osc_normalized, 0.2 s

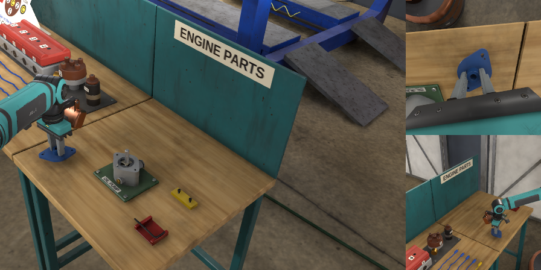R 319 521 57, 0 -1 -100, -53 85 -1, 28. Camera 267 -564 930, 37 71 -60, 91 -39 11

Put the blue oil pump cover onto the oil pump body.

[-0.001, -0.002, 0.004, 0.000, 0.000, 0.000, 1.00]
